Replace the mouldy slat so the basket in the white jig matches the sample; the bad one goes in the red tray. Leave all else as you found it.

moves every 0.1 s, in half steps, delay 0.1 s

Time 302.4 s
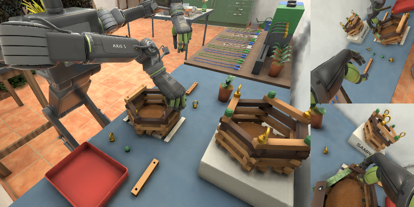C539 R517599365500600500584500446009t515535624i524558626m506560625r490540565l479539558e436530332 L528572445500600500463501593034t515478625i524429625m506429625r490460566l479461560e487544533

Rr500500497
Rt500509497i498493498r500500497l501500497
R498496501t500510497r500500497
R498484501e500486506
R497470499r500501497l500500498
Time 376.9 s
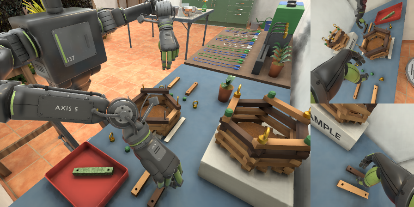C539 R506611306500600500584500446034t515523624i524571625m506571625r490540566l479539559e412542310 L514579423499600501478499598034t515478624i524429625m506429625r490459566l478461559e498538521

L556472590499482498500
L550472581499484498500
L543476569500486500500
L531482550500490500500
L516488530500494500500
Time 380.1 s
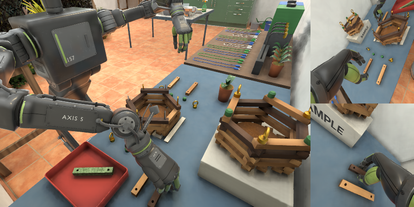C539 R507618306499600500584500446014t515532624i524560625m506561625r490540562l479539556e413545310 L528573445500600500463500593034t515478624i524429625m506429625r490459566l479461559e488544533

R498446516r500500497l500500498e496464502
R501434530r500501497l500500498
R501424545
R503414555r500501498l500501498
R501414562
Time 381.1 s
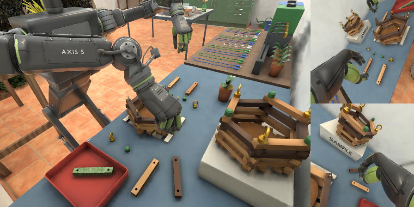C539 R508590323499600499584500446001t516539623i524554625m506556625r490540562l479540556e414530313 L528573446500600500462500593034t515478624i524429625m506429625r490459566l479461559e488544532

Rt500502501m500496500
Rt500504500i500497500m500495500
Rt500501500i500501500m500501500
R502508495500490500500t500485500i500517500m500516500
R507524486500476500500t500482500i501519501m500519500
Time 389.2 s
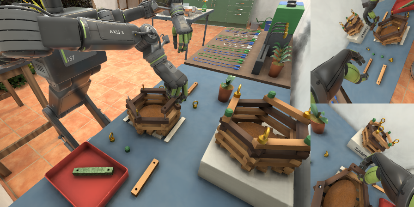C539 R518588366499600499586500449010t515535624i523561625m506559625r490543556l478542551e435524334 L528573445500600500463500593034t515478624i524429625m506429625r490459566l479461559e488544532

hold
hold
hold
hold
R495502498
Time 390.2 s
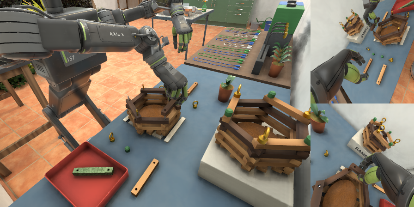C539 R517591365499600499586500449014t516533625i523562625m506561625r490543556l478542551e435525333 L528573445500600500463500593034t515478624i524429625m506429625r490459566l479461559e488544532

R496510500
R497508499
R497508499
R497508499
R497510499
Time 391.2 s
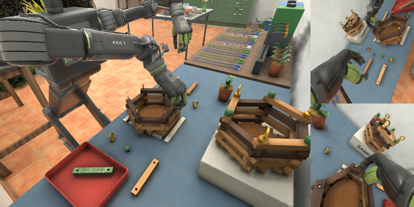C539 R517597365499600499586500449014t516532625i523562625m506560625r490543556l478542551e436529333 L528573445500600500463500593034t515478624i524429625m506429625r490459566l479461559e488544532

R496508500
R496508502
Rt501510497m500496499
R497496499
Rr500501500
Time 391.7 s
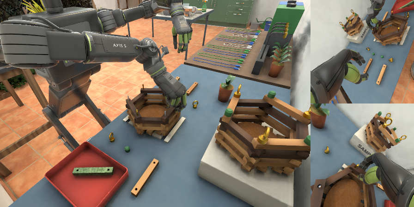C539 R517598365499600499586500449011t515535624i523561625m506559625r490543556l478542551e437530333 L528573445500600500463500593034t515478624i524429625m506429625r490459566l479461559e488544532

Rm500495498
hold
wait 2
Rt500506499i500498500m499497499 L496514500500492500500
Rt500501500i500499500m500499500 L491536499500480500500
Rt500499500i500502500m500502500 L487562501500468500500
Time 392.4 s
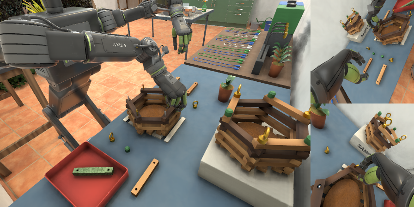C539 R517598365499600499586500449012t515533625i524561625m506560625r490543556l478542551e436529333 L528577445499600500456500590034t515478624i524429625m506429625r490459566l479461559e487545533

R496494500t500495500i500505500m500505500 L487584501500458500500
R496480500t500490500i500510500m500511500r500498504l500499503 L487598501500450500500
R497462499503500501500i500507500m500509500r500497506l501498505 L485602500502448499500
R497448499r500497507l501498506 L485590500499452498500
R495444493503502501500i500501500r500499505l500499504 L487574499499462498500
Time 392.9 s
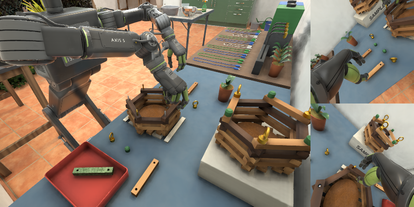C539 R517591365499600500586501449033t515523625i524570625m507571625r490540562l479540556e435527332 L525602445500600500422500562034t515478624i524429625m506429625r490460566l479461559e485548535

R479458470502502499500l500499502 L491554499500478500500
R462474438r500500502l500500502e452484457 L496536500
R449488417502502499500r500500502e440488447 L497516499
R444494410
R444496408500502500500 L497498499
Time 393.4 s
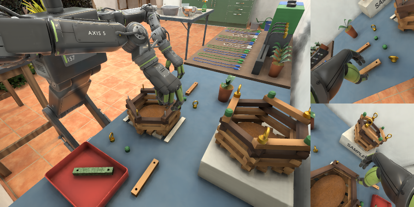C539 R508585348499600501585501448034t515523625i524571625m507571625r490540566l479539559e421523320 L524612445500600500416500555034t515478624i524429625m506429625r490460566l479461559e487549533

R444496408
R444494410499502498500e425500459
R445492412499504498500e427504465
R450488419e434508471
R456490429e441510476
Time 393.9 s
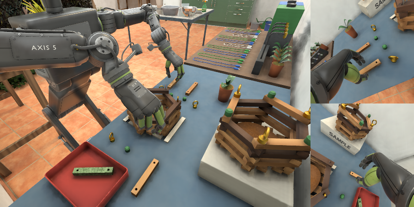C539 R493583324500600500584500446034t515522625i524571625m507571625r490540566l479539560e401525309 L524612445500600500416500555034t515478624i524429625m506429625r490460566l479461559e487549533

R466492449e458504487
R478496468
R490496485
hold
R498498501500502500500
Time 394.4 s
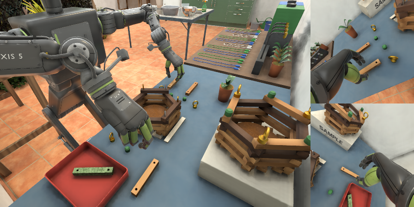C539 R488582316500600500584500446034t515523625i524571625m507571625r490540566l479539560e394526307 L524612445500600500416500555034t515478624i524429625m506429625r490460566l479461559e487549533

hold
hold
L499512498500496500500
L501528497500492500500t500495500i500504500m500504500
L502534499
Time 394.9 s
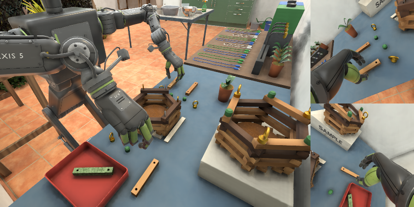C539 R488582316500600500584500445034t515522625i524571625m507571625r490540566l479539560e394526307 L524615445499600500415500552032t515477624i524429625m506430625r490460566l479461559e489549532

L500528500t500495500i500504500m500504500
L498516501t500496500i500504500m500504500
Lt500496500i500504500m500504500
Lt500496500i500504500m500504500
Lt500496500i500504500m500504500
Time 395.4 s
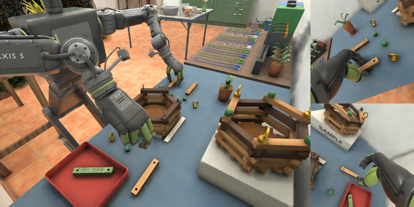C539 R488582316500600500584500445034t515523625i524571625m507571625r490540566l479539560e394526307 L524619445499600500414500552018t515469624i524436625m506437625r490460566l479461559e490550531

Lt500496500i500504500m500504500
R497498499 Lt499500500i500504500m500499500
Lt500496499i500501500m500501500
Lt500491497i499502499m500503498r500500497l500500498
Lt501488496i499503498m500505498
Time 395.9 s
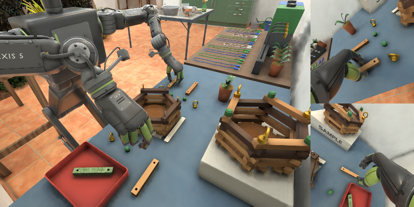C539 R488582316500600500584500445034t515523625i524571625m507571625r490540566l479539560e394526307 L524619445499600500414500552015t515468624i524438626m506438625r490459566l479461559e490550531

Lt501490497r500500497l500500497
Li499505498m500505498r500500497
Ll501499498
L497486499r499500497l501499498
L497466499r499500497l500499498
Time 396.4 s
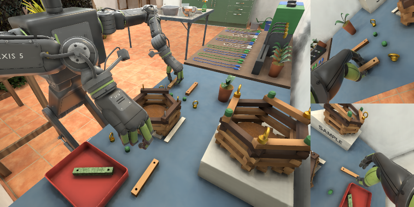C539 R488582316500600500584500445034t515523625i524571625m507571625r490540566l479539560e394526307 L524618445499600500414500552014t515467624i523438625m506438625r490460561l479460555e489550531

L491446489
L479434474i500505499r500499497l500500498
Re500498500 L468426457502502499500e528478474
L459416446r500499498l500499498e541468457
L454412441
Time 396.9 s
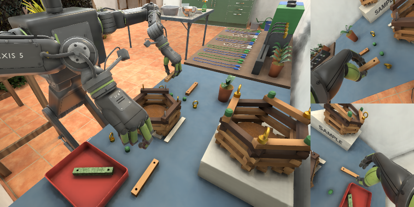C539 R488582316500600500584500445034t515523625i524571625m507571625r490540566l479539560e394526307 L518600436500600500415500552014t515467624i524438625m507438625r490459557l478459552e494545526

L450418436
L445432427500502500500r500499499
L439456419
L434476412502502499500e553454375
L431486409e542452364
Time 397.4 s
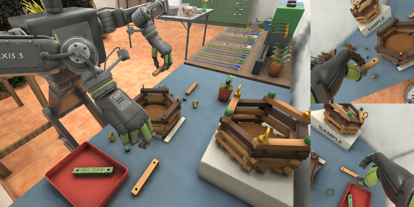C539 R488582316500600500584500445034t515523625i524571625m507571625r490540566l479539560e394525307 L503585415500600500415500553014t515467624i524438625m507438625r490458556l478458551e509534500

L430492407
L430494407500502500500
L432494413
L437494420498502501500e489480382
L452502440
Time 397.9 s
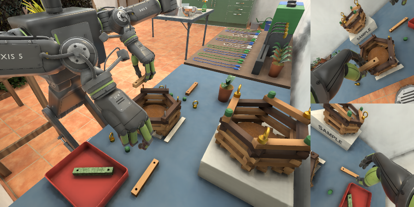C539 R488583315500600501584500445034t515523625i524571625m507571625r490540566l479539560e394526307 L485583390500600500416500554014t515467624i524438625m507438625r490458556l478458551e512526463

L471514466
L488516487
L497508499
hold
hold
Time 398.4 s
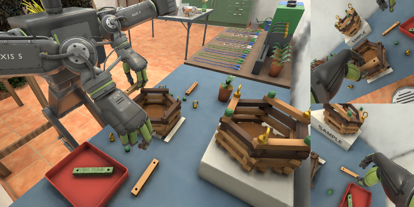C539 R488582316500600501584500445034t515523625i524571625m507571625r490540566l479539560e394526307 L481586385500600500416500554014t515467624i524438625m507438625r490458556l478458551e511527455

hold
hold
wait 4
L502498506
hold
L500498504t502491498r500499500
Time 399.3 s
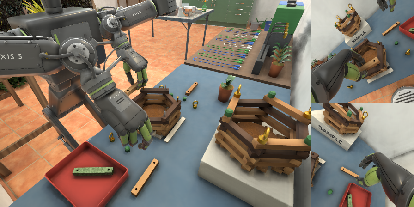C539 R488582315500600501584500445034t515523625i524571625m507571625r490540566l479539560e394526307 L481586385500600500416500554014t515467624i524438625m507438625r490458556l478458551e511527456

hold
hold
hold
L498502501
L496506500500502500500
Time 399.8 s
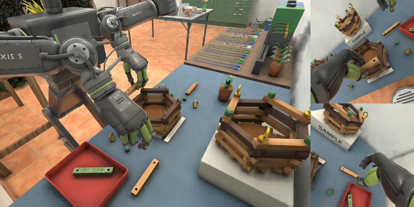C539 R488582315500600501584500445034t515523625i524571625m507571625r490540566l479539560e394526307 L481587385500600500416500554014t516467624i524438625m507438625r490457556l478458551e511527456

L496508500
L499508503
L499508503498500501500
L499508503
L500512504
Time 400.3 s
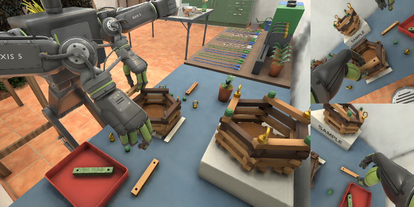C539 R488582315500600501584500445034t515523625i524571625m507571625r490540566l479539560e394526307 L481589385500600499417500555014t516467624i524438625m507438625r490457556l478458551e511529455

L499510503
L499510503
L499508503t499493497
L499508503
L499508503
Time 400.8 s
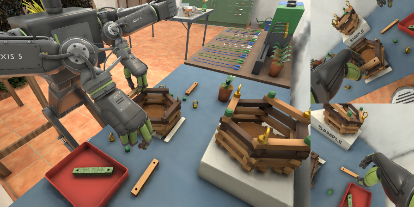C539 R488582315500600501584500445034t515523625i524571625m507571625r490540566l479539560e394526307 L481592385499600499417500555010t516465624i524440625m506439624r490457556l478458551e512531455

L499508503
L499508503t500491498
L499510503
L499508503
L499506503t500493498m500504499
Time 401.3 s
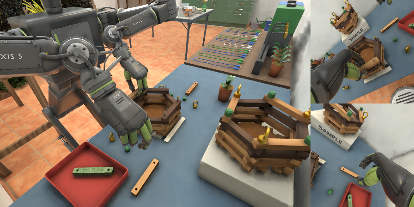C539 R488582315500600501584500445034t515523625i524571625m507571625r490540566l479539560e394526307 L481595385500600499417500555009t516464624i524440625m506440624r490457556l478458551e512532454

L499496503
L499496503
hold
hold
hold
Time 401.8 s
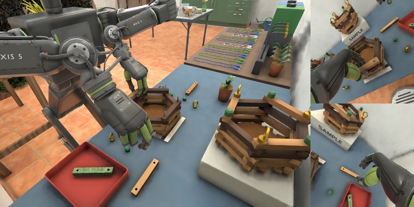C539 R488583315500600501584500445034t515523625i524571625m507571625r490540566l479539560e394526307 L481595385500600499417500555013t516467624i524439625m507439625r490457556l478458551e512532454

hold
R502516499 Lt500495498i499502499m500503499
R506540493 Lt500499500i500501500m500501500
R512568487 Lt500502500i500498500m500498500
R515588483 L499494503t500503500i500496500m500496500
R515590483e523536499 L499478503t500510500i500490500m500490500r500501502l500501501
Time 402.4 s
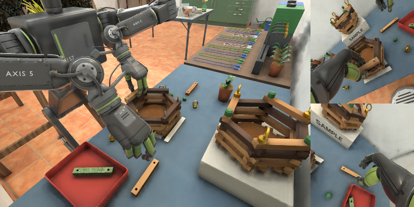C539 R491597312500600501584501445034t515522625i524571625m507571625r490540566l479539560e397533306 L481594385500600499417500555018t516469625i524436625m507436625r490457556l478458551e512532454

R512576487 L502462506502502499500i500492500m500492500r500500504l500500503
R506556493 L512454519502508499500t500506500i500496500r500501504l500501504
R500538500 L526454537500516500500m499499500l501503504
R500518504 L544466560501520502500r500503504l501502504
L558478580501522502500r500502504l500501504e504512643
